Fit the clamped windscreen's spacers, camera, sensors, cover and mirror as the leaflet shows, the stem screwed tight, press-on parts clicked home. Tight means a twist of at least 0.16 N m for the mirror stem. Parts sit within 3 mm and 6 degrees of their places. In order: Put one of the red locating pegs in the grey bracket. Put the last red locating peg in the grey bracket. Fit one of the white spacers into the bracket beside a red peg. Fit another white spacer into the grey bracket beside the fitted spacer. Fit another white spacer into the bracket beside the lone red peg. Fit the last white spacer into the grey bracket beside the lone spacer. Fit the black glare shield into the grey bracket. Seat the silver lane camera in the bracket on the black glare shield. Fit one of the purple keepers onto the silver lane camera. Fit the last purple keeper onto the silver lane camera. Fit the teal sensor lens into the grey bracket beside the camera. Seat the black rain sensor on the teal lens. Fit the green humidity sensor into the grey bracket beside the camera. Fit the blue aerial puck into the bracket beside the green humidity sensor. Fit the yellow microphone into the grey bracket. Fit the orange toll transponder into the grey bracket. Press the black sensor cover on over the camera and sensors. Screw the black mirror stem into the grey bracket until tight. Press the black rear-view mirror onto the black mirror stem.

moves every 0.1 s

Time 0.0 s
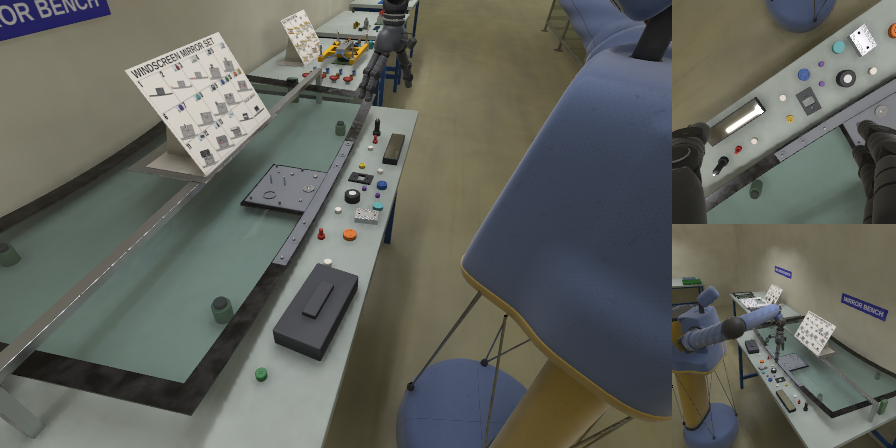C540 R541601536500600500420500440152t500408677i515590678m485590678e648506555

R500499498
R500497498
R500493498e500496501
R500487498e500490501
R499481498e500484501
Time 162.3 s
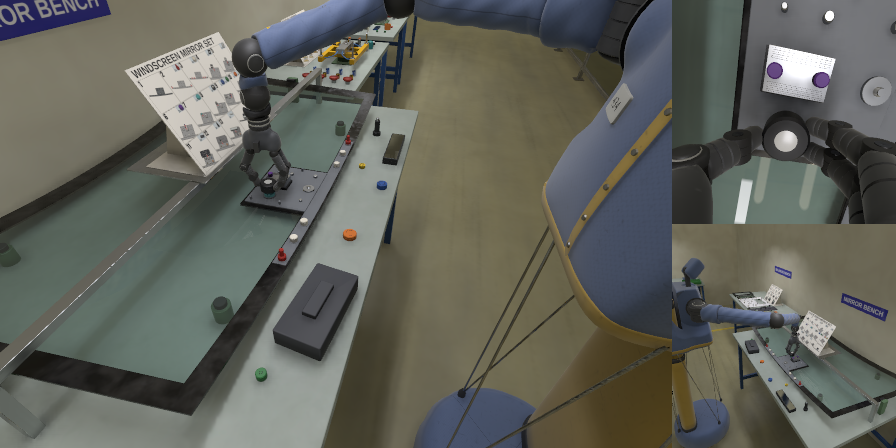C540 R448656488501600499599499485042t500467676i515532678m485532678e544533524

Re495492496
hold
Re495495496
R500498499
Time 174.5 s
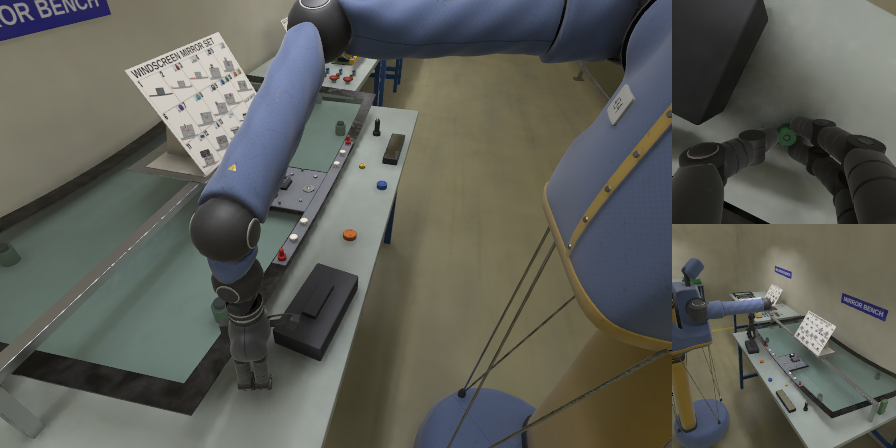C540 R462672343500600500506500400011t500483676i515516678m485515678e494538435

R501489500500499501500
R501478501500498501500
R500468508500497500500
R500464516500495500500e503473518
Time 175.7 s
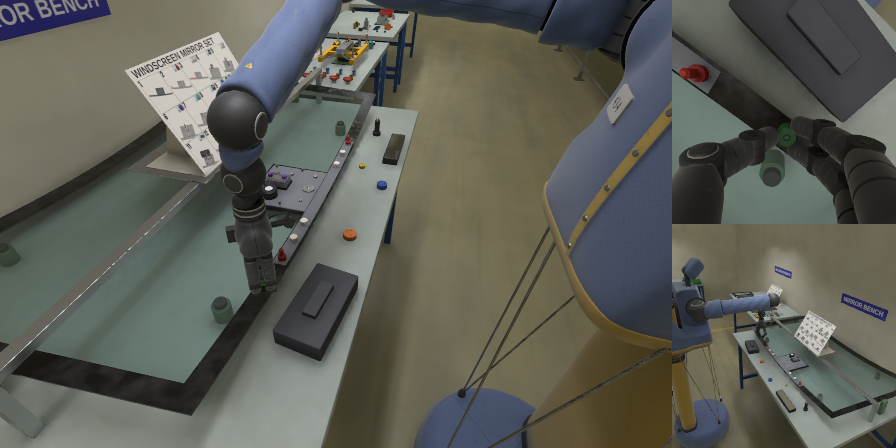C540 R460651385499600499530500405011t500483676i515516678m485515678e504517471

R498497552500493500500e518492536
R497497552500493500500e519495536
R497496552501493500500e520493535
R497497553501493500500e520493532
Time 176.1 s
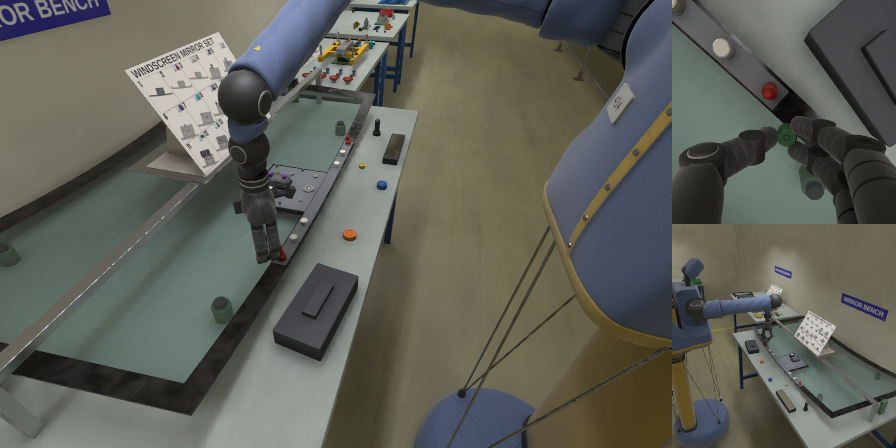C540 R458650408499600499540500408011t500483676i515516678m485515678e513513486

R497497552501493500500e521494532
R497496552500493500500e521495530
R497496552500492500500
R497497553501492500500
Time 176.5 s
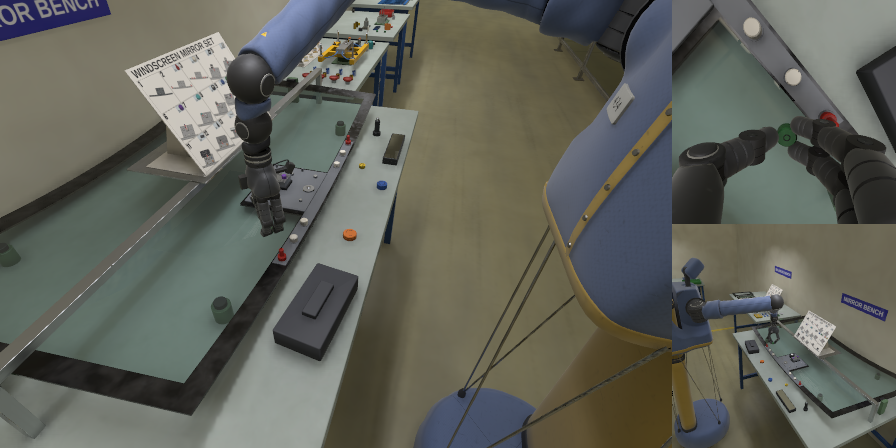C540 R457649431500600499550499414011t500483676i515516678m485515678e522510499

R497497552501493500500
R497496552501493500500e520496523
R497497552500493500500e519494520
R497496552500493500500
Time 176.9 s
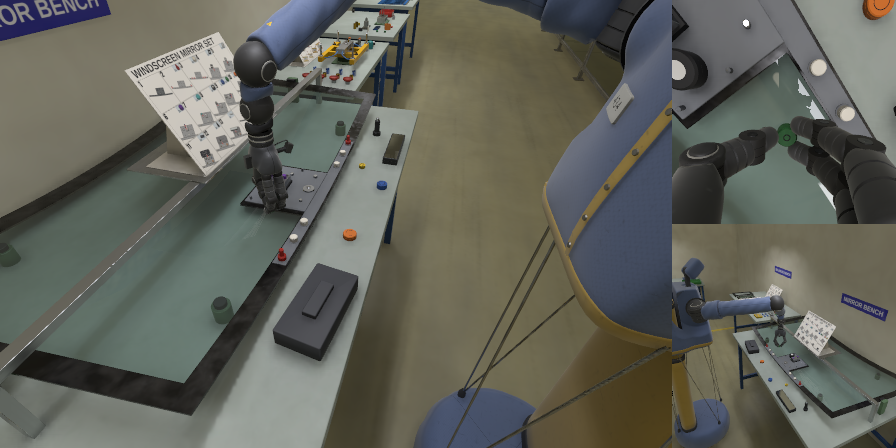C540 R455649453500600499559499419011t500483676i515516678m485515678e531508509

R498496553501493500500
R497496553501493500500e521513524
R497497552501492500500
R497498553501493500500
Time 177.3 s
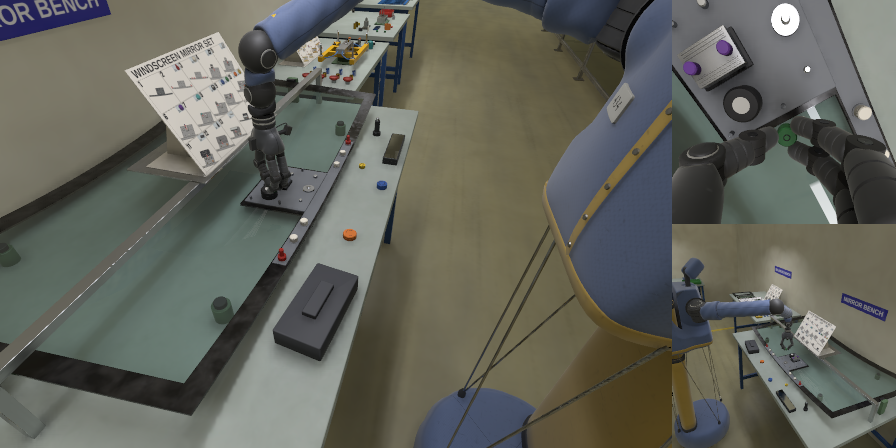C540 R454648476500600499568499426011t500483676i515516678m485515678e540510519

R497496552501493501500
R497496551500493501500e516513516
R497497551500493500500e514515514
R498500553501493500500e511509510
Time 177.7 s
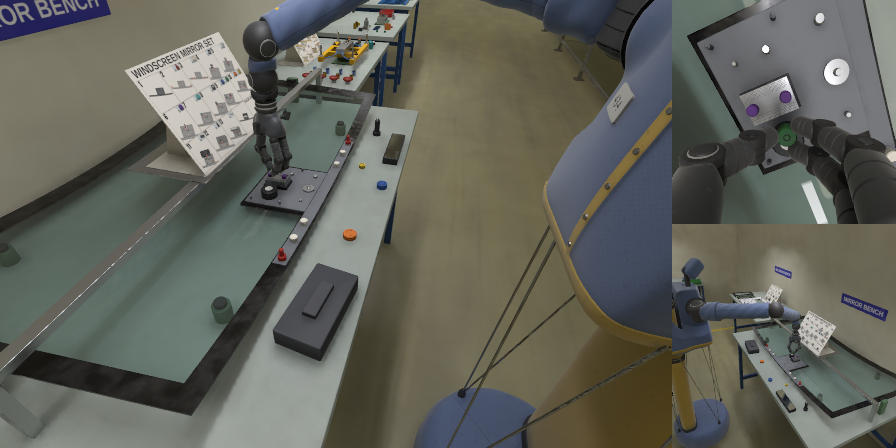C540 R452647498500600499575499434011t500483676i515516678m485515678e547513525

R497503552501492501500e508512508
R497505551501492501500e507519508
R498513544501493500500
R498519534501495500500
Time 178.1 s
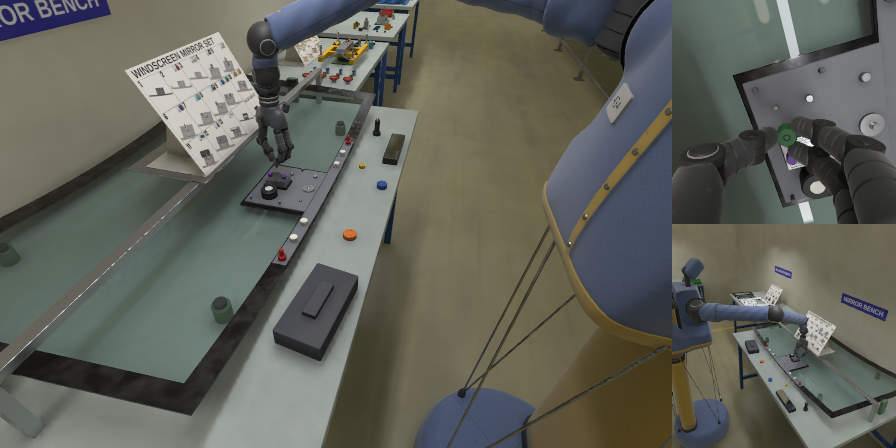C540 R451652519501600499582499442011t500483676i515516678m485515678e551518528

R499520520501496501500
R500519508
R501511500
R501502498
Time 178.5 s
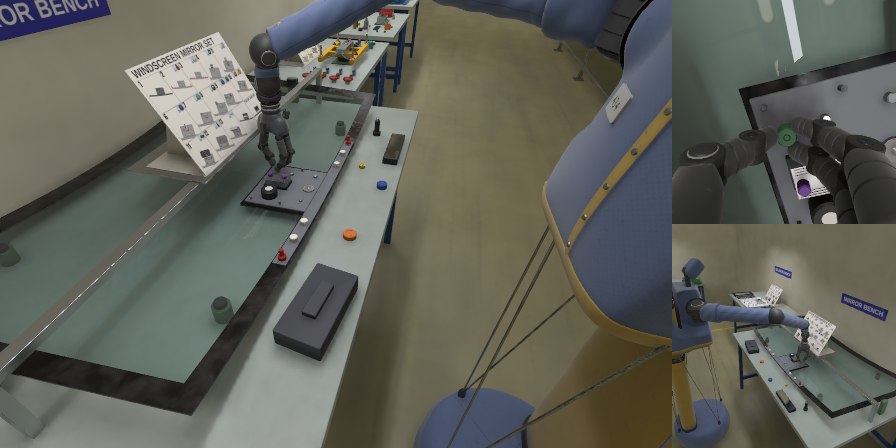C540 R451659523500600499583500444011t500483676i515516678m485515678e550523528

hold
hold
hold
R501500499500499499500
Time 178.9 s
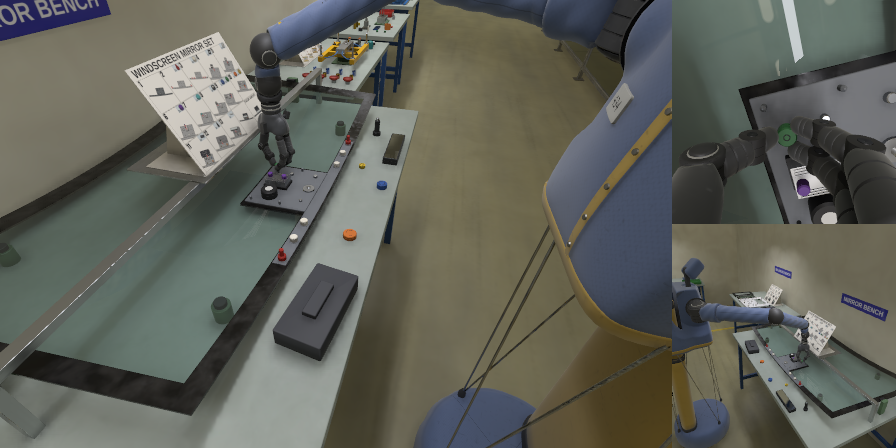C540 R451659523500600500583500444011t500483676i515516678m485515678e550522528

R502501499501499499500
R501502499
R501503499
R501504499
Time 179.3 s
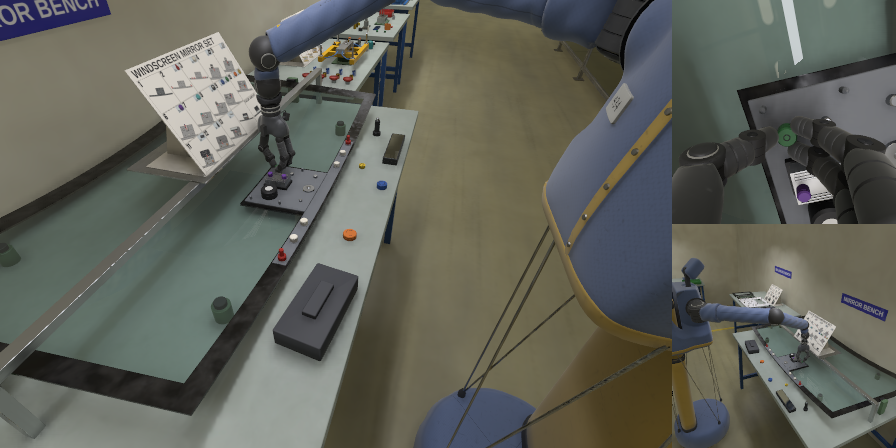C540 R451661523501600500583499445011t500483676i515516678m485515678e549523528

R501504498
R501503498i500493497
R501503499
R501504499
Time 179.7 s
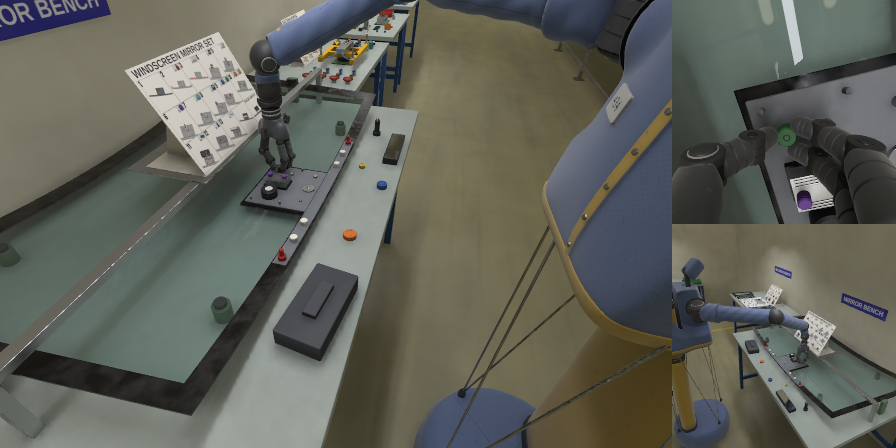C540 R451663523501600500583499445010t500483676i515516678m485515678e548525527

R501504499
R501504499
R501498499
hold
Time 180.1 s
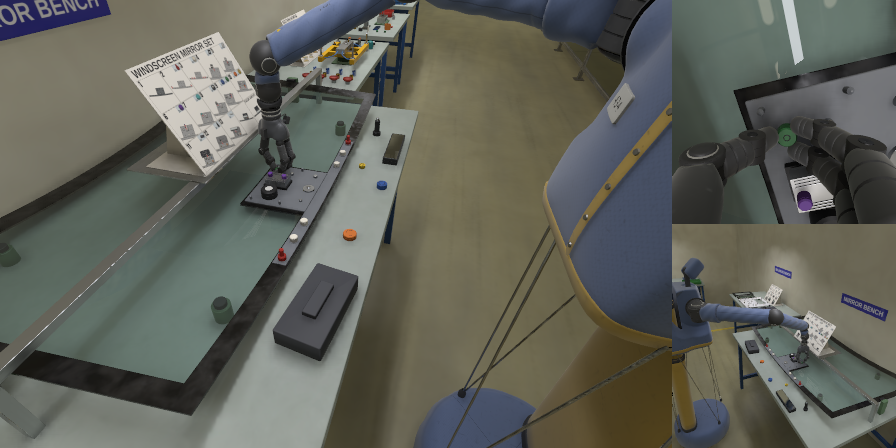C540 R451663523501600500583500445010t500483676i515516677m485515678e548525527

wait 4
Rt500508497i500494498m500493498
Rt500503499i500498499m500497499
Rt500499500i500501500m500501500
Rt500498500i500502500m500502500
Rt500497500i500503500m500503500
Rt500496500i500504500m500504500
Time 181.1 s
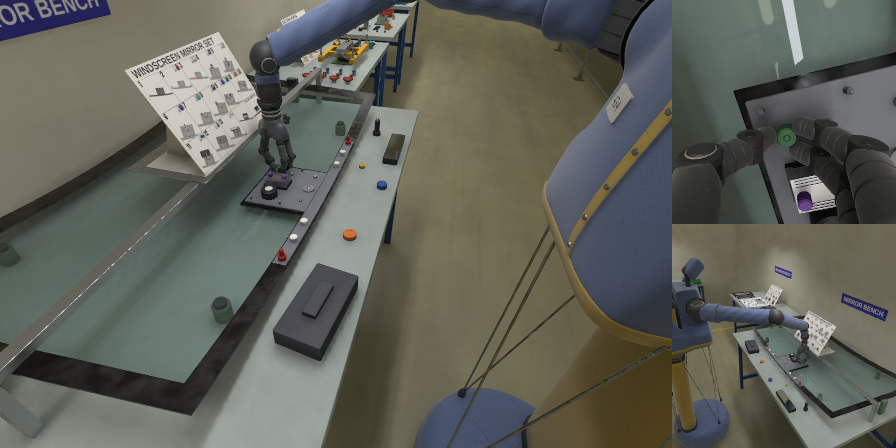C540 R451663523501600500583500445015t500480677i515518678m485518678e548525527

Rt500490500i500511500m500512499
R501498499t500487500i500513500m500515499
Rm500511500
hold
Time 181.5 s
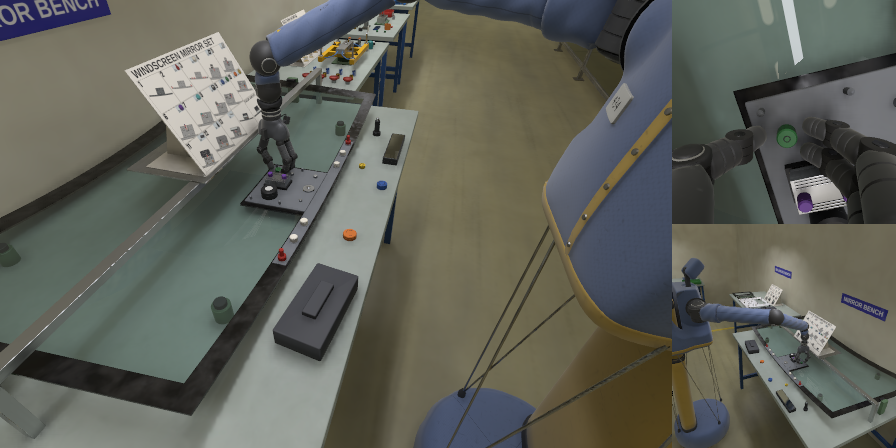C540 R451663523501600500583500445040t500468677i515531678m485531678e548525527

hold
R505492498
R510485498500501500500
R523483497500503500500
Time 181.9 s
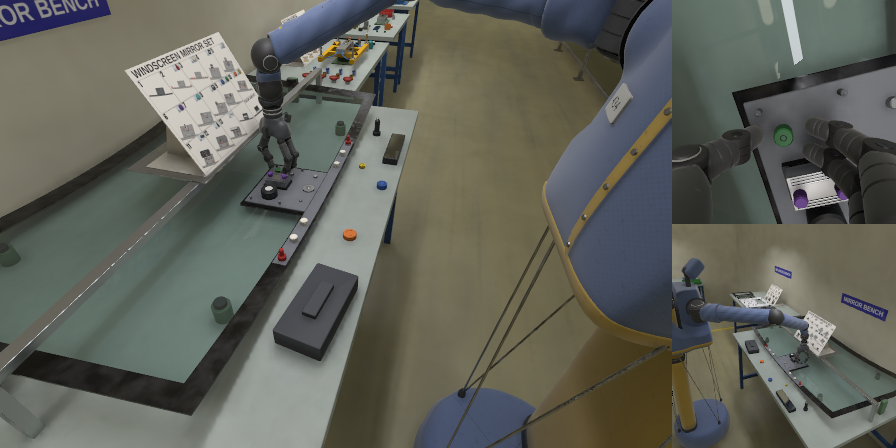C540 R453661523501600500583500445044t500466677i515532678m485532678e551523529

R538487495500504500500
R548493495500504500500
R551496494500504500500e539499523
R553500493499504500500e539501521
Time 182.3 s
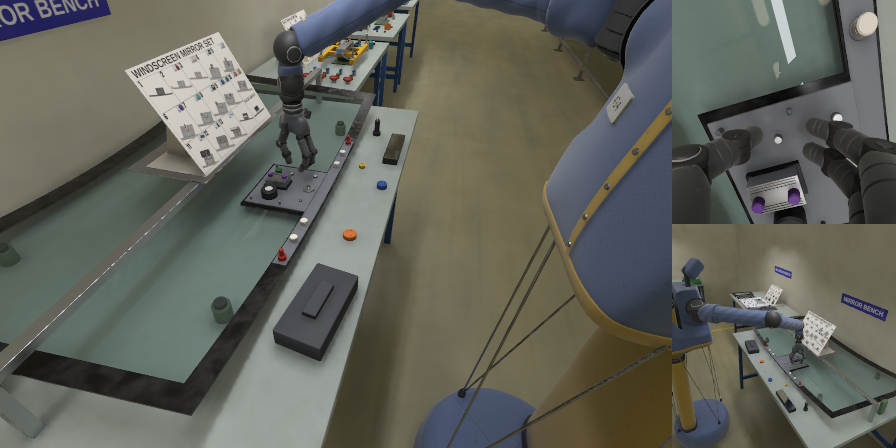C540 R470657521500600501580501440044t500466677i515532678m485532678e567521539

R553502493499504499500e540502520
R552503494499504499500e538505517
R552502494500504499500e539505516
R552503494500504499500e542512516
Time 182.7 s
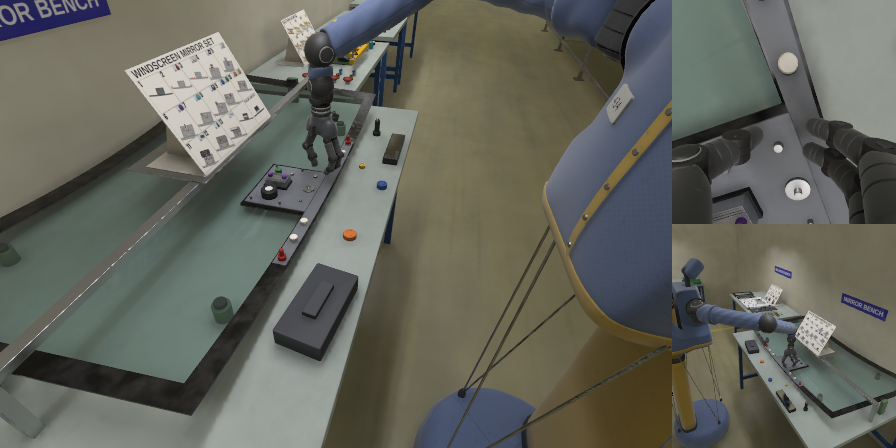C540 R492659519500600501576501435044t500466677i515532678m485532678e585522547

R553503494499505499500e546517516
R552504494499505499500e546517514
R552503494500504499500e543511511
R552505493500504499500e542508509
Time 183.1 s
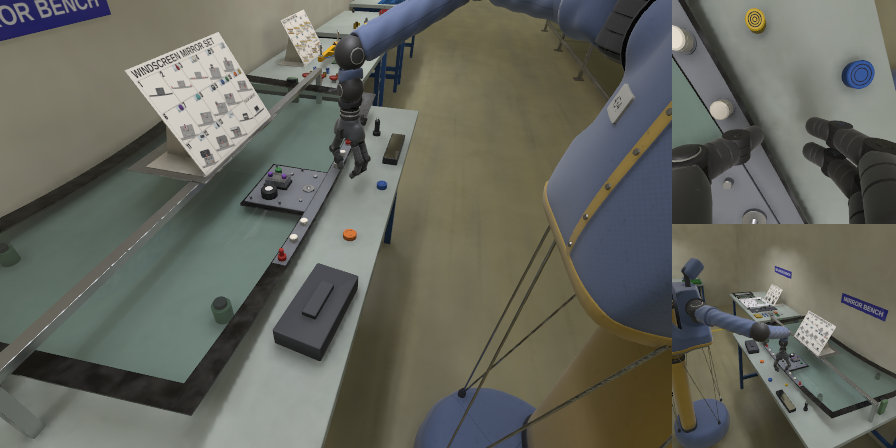C540 R514661517500600501572500430044t500466677i515532678m485532678e604527553

R552504493500504500500
R550506494500504500500
R547507495500504499500
R535508495499503499500
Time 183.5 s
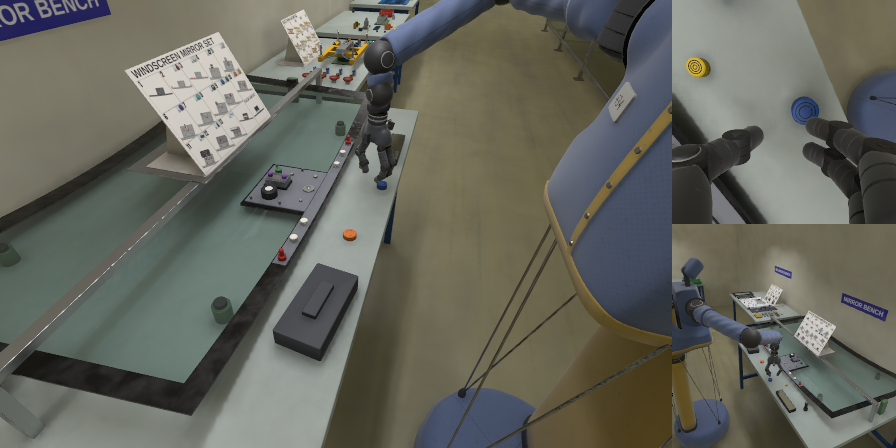C540 R535663514500600501567501426044t500466677i515532678m485532678e623531555

R522509496499502499500
R511506498
hold
hold
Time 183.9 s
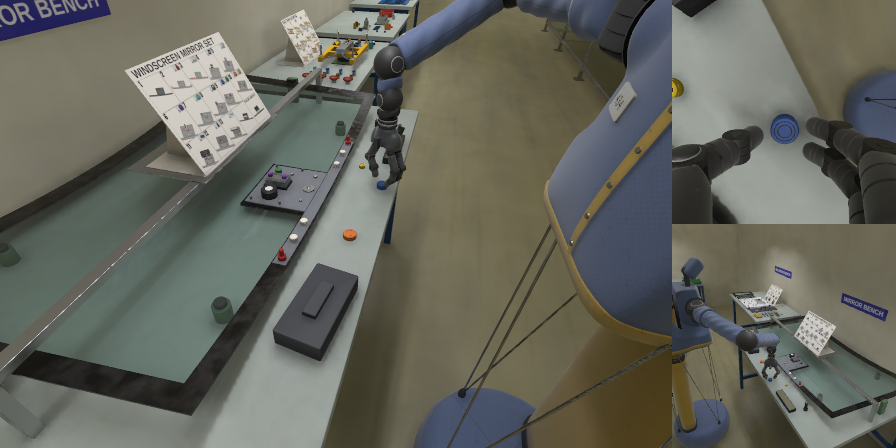C540 R541667514501600500566499425044t500466677i515532678m485532678e627532556

hold
R500499499
R499501499
R499503500501500501500
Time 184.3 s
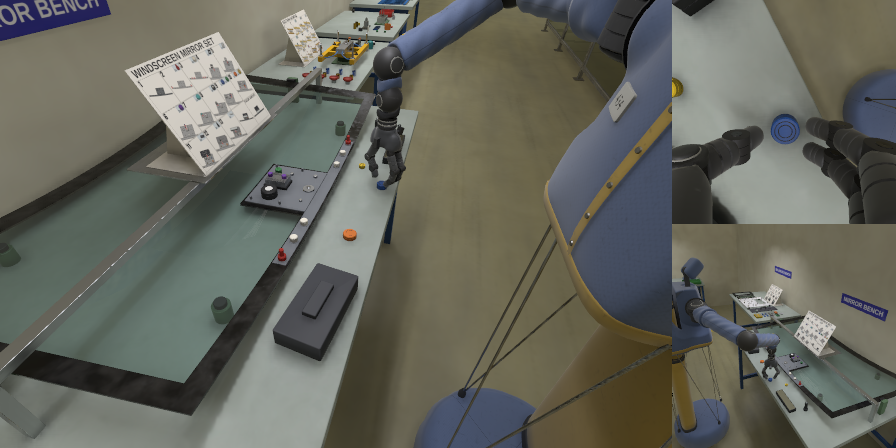C540 R541667514501600500566499425044t500466677i515532678m485532678e627532556

R500504500
R501504499
R501505499
R500505499
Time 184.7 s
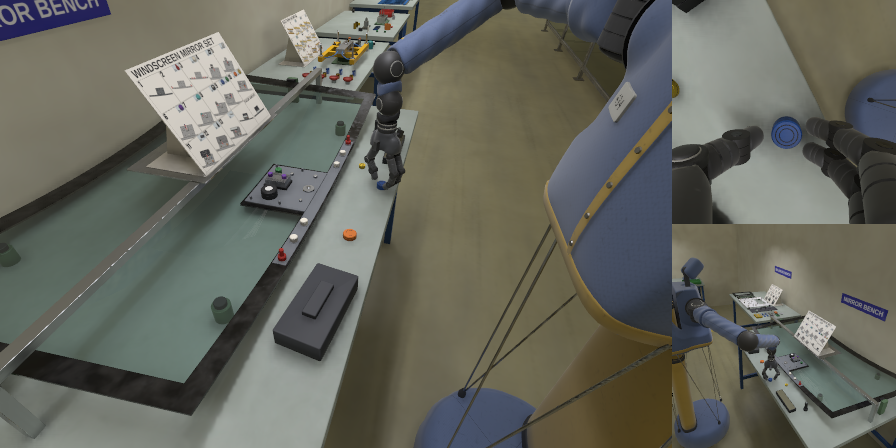C540 R541670514500600501566500425044t500466677i515532678m485532678e626533556

R500504498
R500504498
R501503499
hold
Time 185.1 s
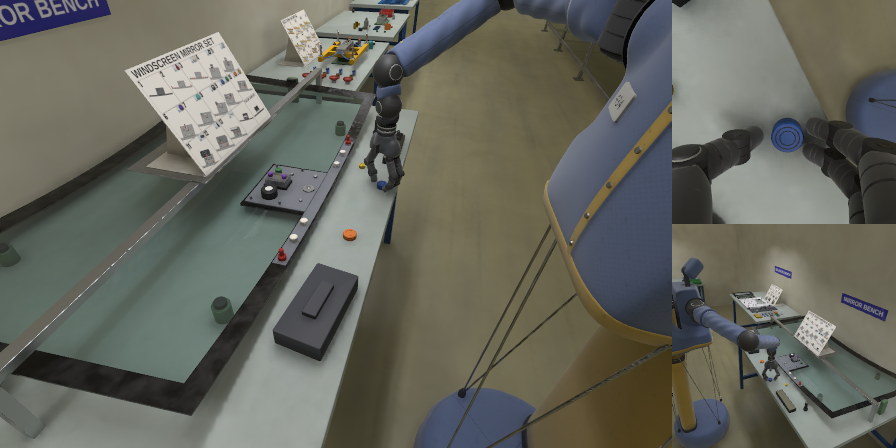C540 R540672514500600501566500425044t500466677i515532678m485532678e625533556

hold
hold
Rt500505500i500496500m500495500
hold
Rt500505500i500496500m500495500
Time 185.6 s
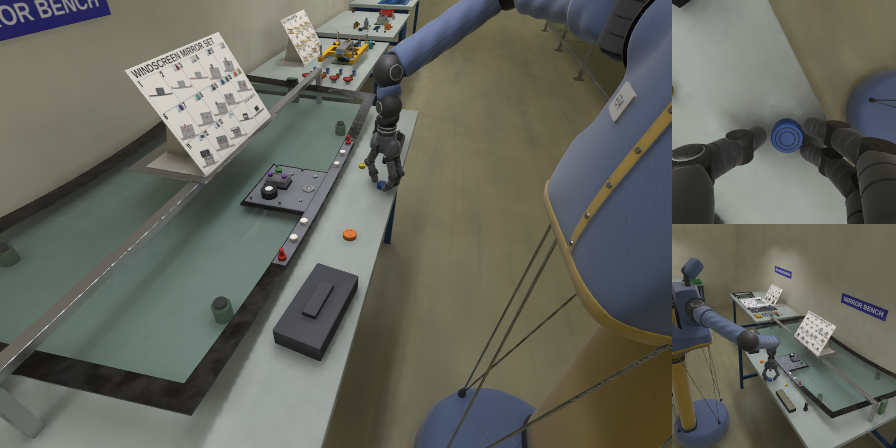C540 R540672514500600501566500425036t500470677i515529678m485528678e625534556

Rt500505500i500496500m500495500
Rt500505500i500496500m500495500
Rt500505500i500496500m500495500
Rt500500499i500496501m500499500
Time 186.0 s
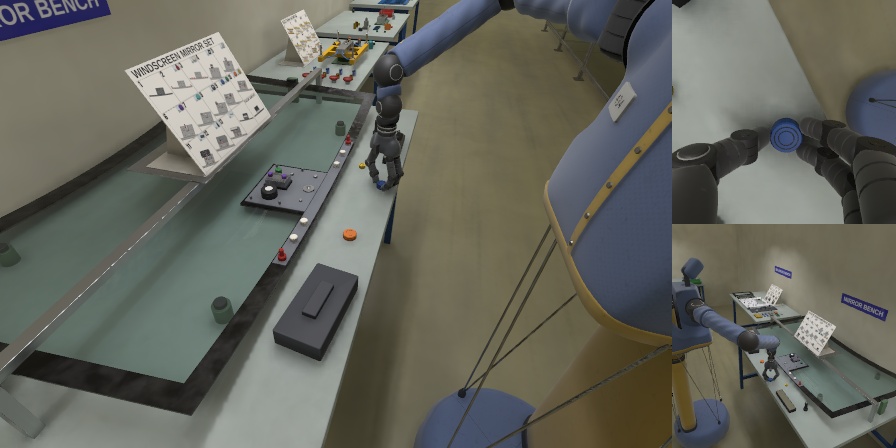C540 R540672514500600501566500425028t500474677i515526678m485525679e625534556

Rt500501499i500501500m500499499
Rt500505498i500498499m500496498
Rt500509498i500496498m500493498
Rt500511497i500493498m500492498
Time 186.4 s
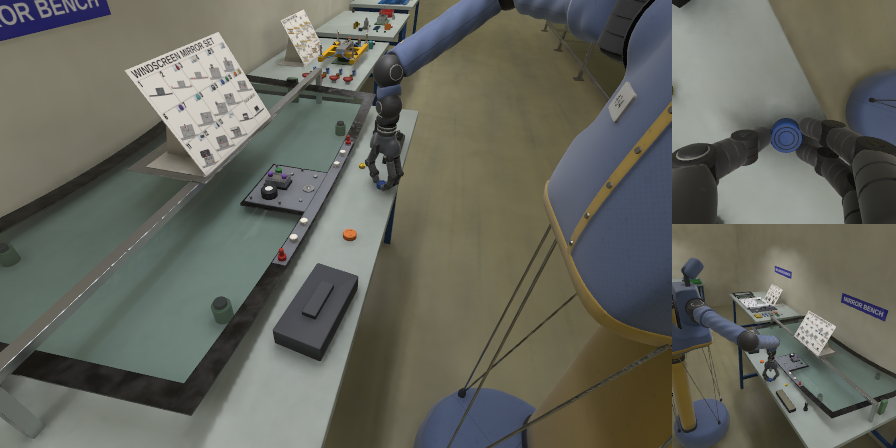C540 R540672514500600501566500425027t500475676i515525678m485524678e625534556

Rm500492498
hold
Rm500491498
hold
hold
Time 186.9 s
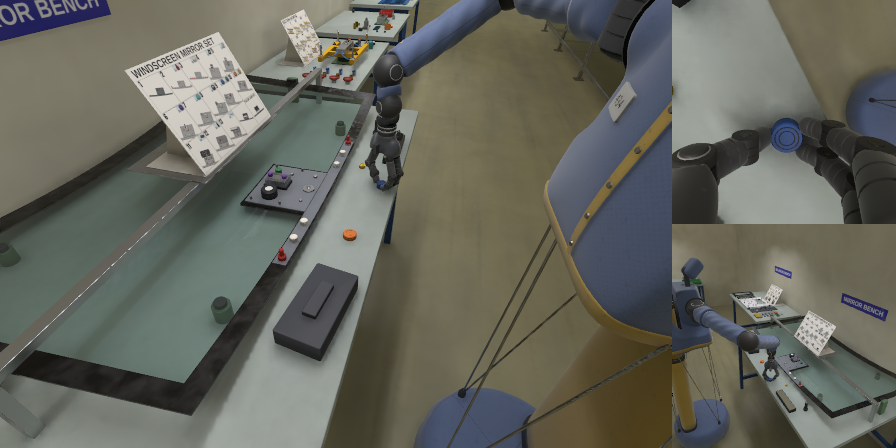C540 R540672514500600501566500425026t500476676i515525678m485524678e625534556

R498489499
R493480499499500500500
R479476500
R466478501
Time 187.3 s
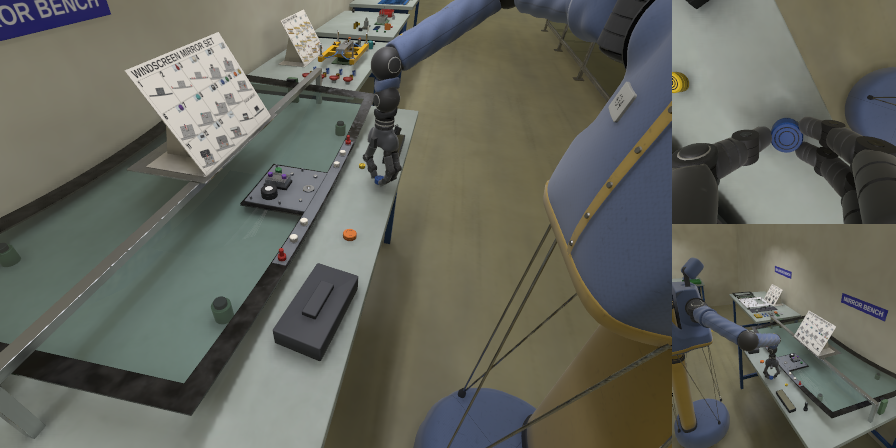C540 R537666514500600500566500425026t500476676i515525678m485524678e625532556

R455481502
R451485502
R449489502
R449491502
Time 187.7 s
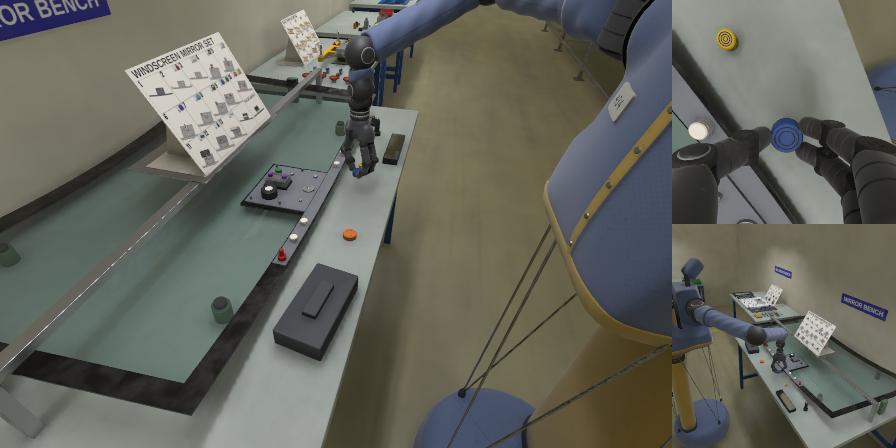C540 R516660516500600499566499425026t500476676i515525678m485524678e608530554

R450492502
R450492502
R449493503
R450493502
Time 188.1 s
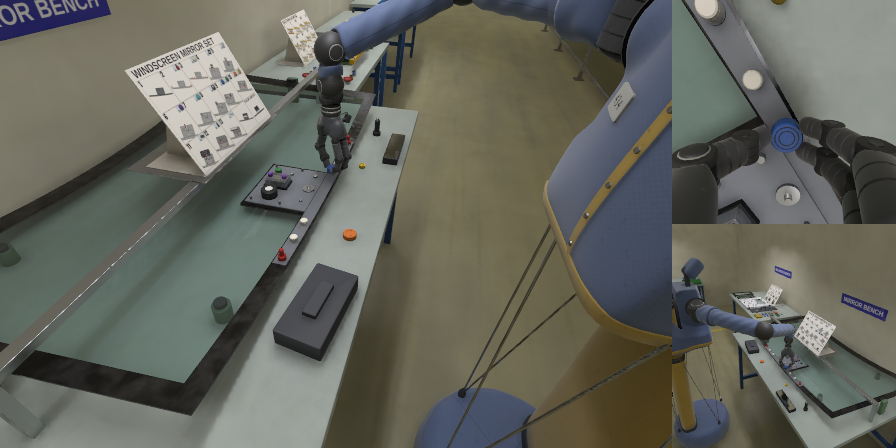C540 R495658517501600499566499425026t500476676i515525678m485524678e589530549

R449494502e452487481
R449495502
R451495503
R457499502
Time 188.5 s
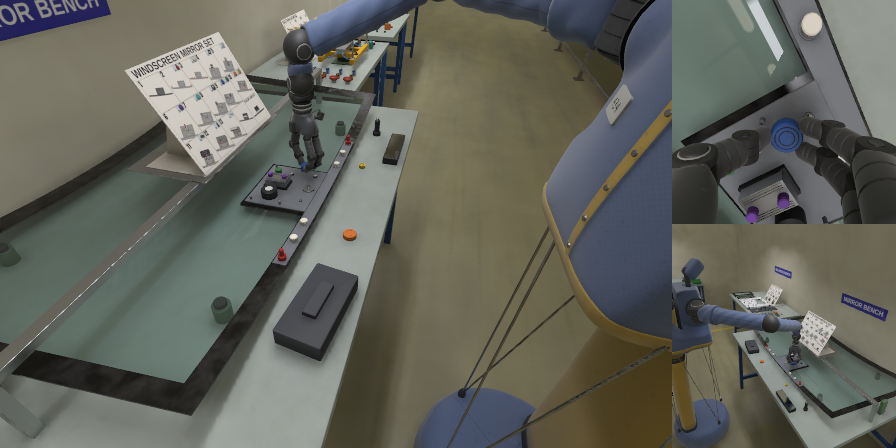C540 R473657519501600499566499425026t500476676i515525678m485524678e570526541

R468502501
R481505500
R493504500
hold
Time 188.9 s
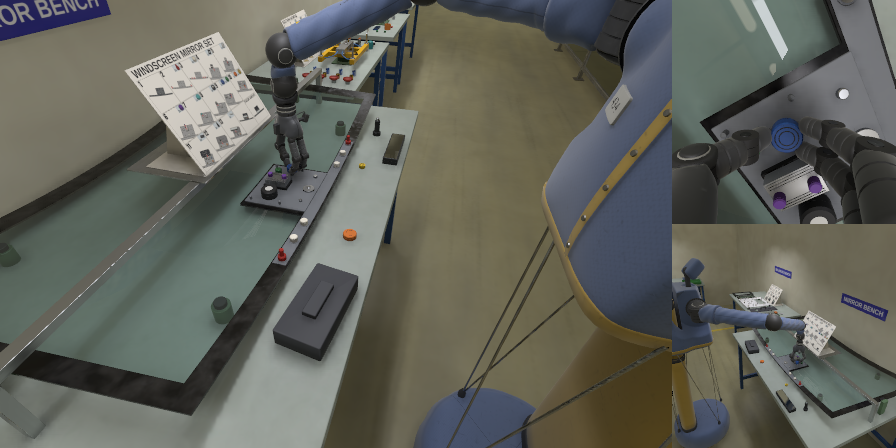C540 R463659520501600499566499425026t500476676i515525678m485524678e562528536

hold
hold
hold
R500499498
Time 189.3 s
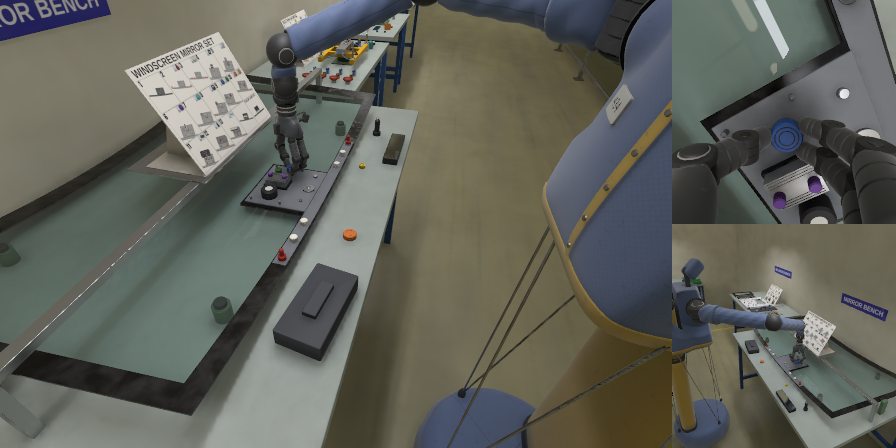C540 R463659519500600500566500425026t500476676i515525678m485524678e562528537

R500500498501501500500
R500501498
R501502498
R501503499
